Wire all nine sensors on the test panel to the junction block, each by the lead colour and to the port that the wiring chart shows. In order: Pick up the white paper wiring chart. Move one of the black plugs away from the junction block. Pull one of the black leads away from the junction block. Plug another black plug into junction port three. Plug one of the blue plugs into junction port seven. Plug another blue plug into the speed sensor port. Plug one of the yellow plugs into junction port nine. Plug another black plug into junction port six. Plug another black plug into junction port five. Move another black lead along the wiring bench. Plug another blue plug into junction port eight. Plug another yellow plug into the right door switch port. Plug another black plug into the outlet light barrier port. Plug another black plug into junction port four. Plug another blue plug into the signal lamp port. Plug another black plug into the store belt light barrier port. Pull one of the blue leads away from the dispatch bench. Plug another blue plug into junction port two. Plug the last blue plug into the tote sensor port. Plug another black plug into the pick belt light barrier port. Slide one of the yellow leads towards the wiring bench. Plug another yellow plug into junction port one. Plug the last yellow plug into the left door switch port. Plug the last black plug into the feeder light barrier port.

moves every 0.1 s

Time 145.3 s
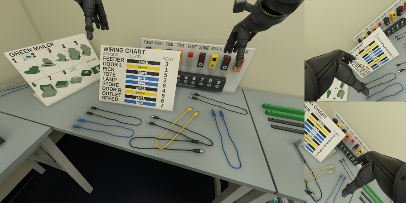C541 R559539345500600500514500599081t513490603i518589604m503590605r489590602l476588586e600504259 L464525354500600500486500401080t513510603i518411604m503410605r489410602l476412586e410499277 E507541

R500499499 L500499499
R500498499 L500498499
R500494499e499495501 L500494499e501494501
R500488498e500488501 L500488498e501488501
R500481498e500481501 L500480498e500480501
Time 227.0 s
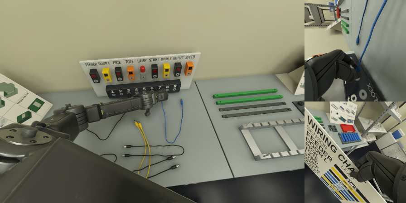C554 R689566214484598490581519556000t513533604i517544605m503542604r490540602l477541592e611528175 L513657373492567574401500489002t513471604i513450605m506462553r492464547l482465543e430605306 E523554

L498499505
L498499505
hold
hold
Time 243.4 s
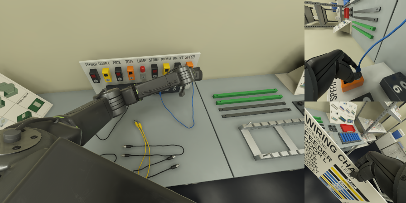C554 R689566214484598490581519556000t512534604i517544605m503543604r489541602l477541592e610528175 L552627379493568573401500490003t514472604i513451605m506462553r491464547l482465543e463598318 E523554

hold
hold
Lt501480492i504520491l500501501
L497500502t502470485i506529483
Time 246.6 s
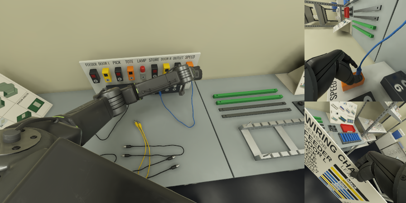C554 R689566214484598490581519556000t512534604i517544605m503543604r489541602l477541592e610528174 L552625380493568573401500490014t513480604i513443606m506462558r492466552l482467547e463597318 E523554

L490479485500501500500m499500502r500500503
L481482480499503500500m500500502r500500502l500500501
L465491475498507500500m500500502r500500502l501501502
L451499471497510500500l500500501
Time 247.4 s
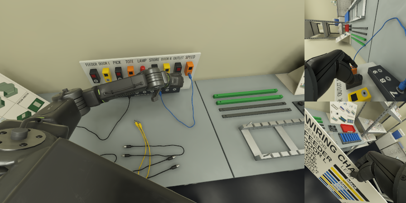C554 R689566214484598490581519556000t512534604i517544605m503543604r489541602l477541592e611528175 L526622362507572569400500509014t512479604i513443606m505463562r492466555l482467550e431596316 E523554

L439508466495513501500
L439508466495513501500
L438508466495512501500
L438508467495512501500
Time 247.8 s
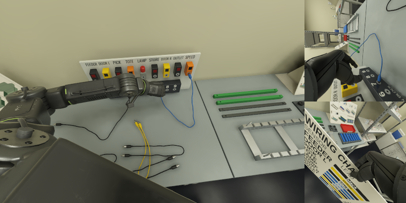C554 R689566214484598490581519556000t512534604i517544605m503543604r489541602l477541592e611528175 L506625351516575564403500524013t512479604i513443606m505464562r492466555l482467550e408586310 E523554

L438508467496513501500
L441507469496512501500
L449506474496510501500
L461505480497508501500
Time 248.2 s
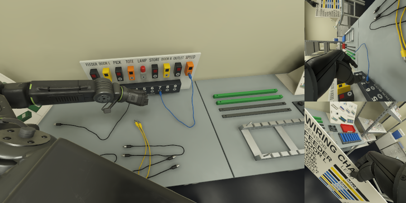C554 R690566214484598490581519556000t512534604i517544605m503543604r489541602l477541592e611528175 L488627341523578558407500537013t512479604i513443606m505464562r492466555l482467550e393569301 E523554

L476503488
hold
hold
L498500499
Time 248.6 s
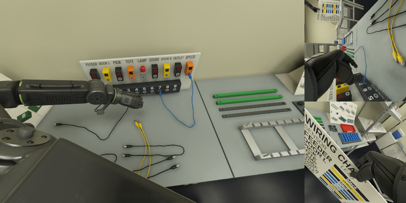C554 R690566214484598490581519556000t512534604i517544605m503543604r489541602l477541592e611528175 L484628339524578557408500540013t512479604i513443606m505464562r492466555l482467550e389564299 E523554

L498500499
hold
L498505496501498499500
L499514491503494499500
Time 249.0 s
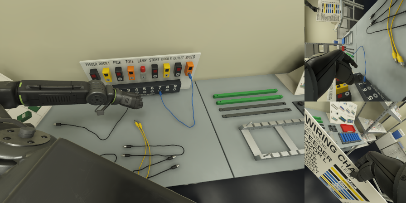C554 R690566214484598490581519556000t512534604i517544605m503543604r489541602l477541592e611528175 L483629339524578558408500538013t512479604i513443606m505464562r492466555l482467550e389564299 E523554

L502523485504490498500
L504529482505485497500
L505531481506481496500
L504532483506476497500e506562463
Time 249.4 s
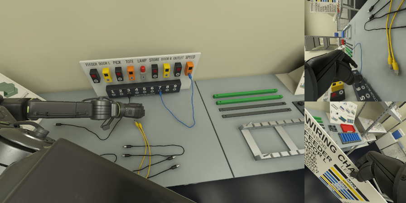C554 R690566214484598490581519556000t512534604i517544605m503543604r489541602l477541592e611528175 L485639333515574565402501522013t512479604i513443606m505464562r492466555l482467550e390573295 E523554

L503533485506472497500e511569453
L501533486506469499500
L501532487506469499500
L502530487505469500500
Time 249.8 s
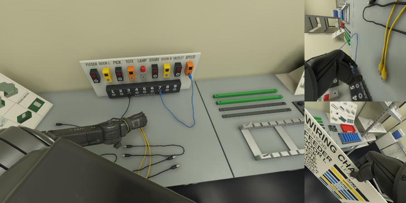C554 R690566214484598490581519556000t512534604i517544605m503543604r489541602l477541592e611528175 L486650329494570571401503488013t512479604i513443606m505464562r492466555l482467550e395596279 E523554

L503529489504471501500
L503524491503476501500
L502518493503482501500
L501510496
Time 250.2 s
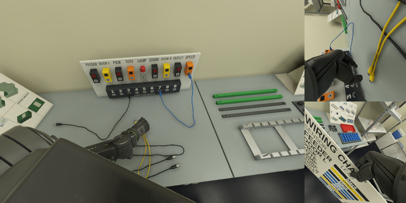C554 R689566214484598490581519556000t512534604i517544605m503543604r489541602l477541592e611528175 L486657327475568569407503464013t512479604i513443606m505464562r492466555l482467550e406612263 E523554

L500505498501495500500
Rm501494497r501495497
hold
hold
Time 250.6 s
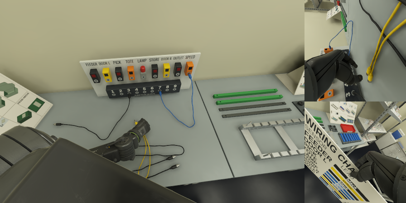C554 R689566214484598490581519556000t512534604i517544605m504543604r489541602l477541592e611528175 L486658326472567569408503460013t512479604i513443606m505464562r492466555l482467550e408613261 E523554

hold
hold
hold
L499500501
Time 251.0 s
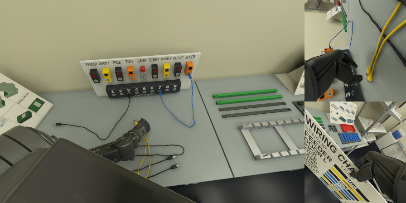C554 R689566214484598490581519556000t512534604i517544605m504543604r489541602l477541592e611528175 L486658326472567569408503460013t512479604i513443606m505464562r492466555l482467550e408613261 E523554

hold
hold
hold
L498504508
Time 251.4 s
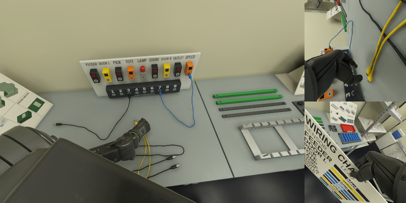C554 R689566214484598490581519556000t512534604i517544605m504543604r489541602l477541592e611528175 L486659326472567569408503460013t512479604i513443606m505464562r492466555l482467550e408613261 E523554

L498509516500501500500
L498513522
L498515521
L499515515
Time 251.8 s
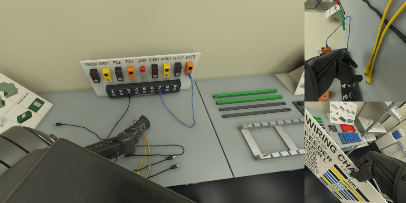C554 R689566214484598490581519556000t512534604i517544605m504543604r489541602l477541592e611528175 L486663333473567569408503461013t512479604i513443606m505464562r492466555l482467550e410614264 E523554

L499515507500501500500
L499510502
hold
L496502499
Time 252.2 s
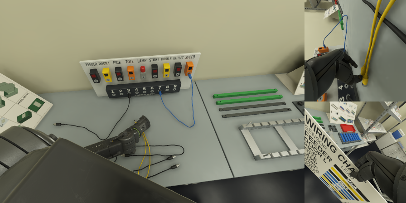C554 R689566214484598490581519556000t512534604i517544605m504543604r489541602l477541592e611528175 L486666334473567569408503461013t512479604i513443606m505464562r492466555l482467550e411615265 E523554

L493502498t501500500
L491502497
L491502497
L491502496
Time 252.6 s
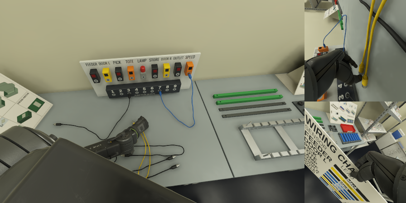C554 R689566214484598490581519556000t512534604i517544605m504543604r489541602l477541592e611528175 L484667334473567569408503462013t512479604i513443606m505464562r492466555l482467550e410614264 E523554

L492503496
L495503495
L499503495t501500501
L502502494
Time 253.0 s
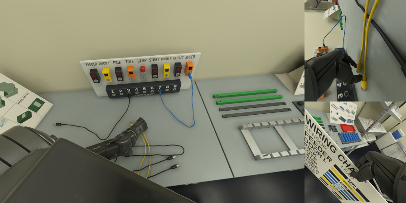C554 R689566214484598490581519556000t512534604i517544605m504543604r489541602l477541592e611528175 L483668332473567569408503462013t512479605i513443606m505464562r492466555l482467550e409614263 E523554

L504503493
L504503493
L504503493
hold
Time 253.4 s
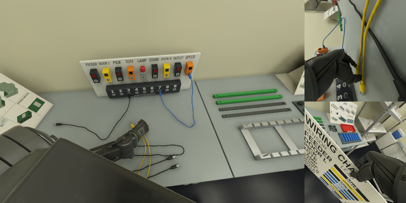C554 R689566214484598490581519556000t512534604i517544605m504543604r489541602l477541592e611528175 L484669330473567569408503462013t512479605i513443606m505464562r492466555l482467550e410615261 E523554

hold
Rr501496498 Lt501500499
hold
hold
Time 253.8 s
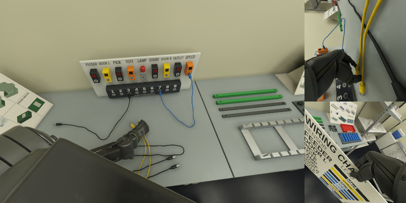C554 R689566214484598490581519556000t512534604i517544605m504543604r489541602l477541592e611528175 L485669330473567569408503462013t512479604i513443606m505464562r492466555l482467550e411615260 E523554

Lt502501500
L499499499
L499499497
L499499496
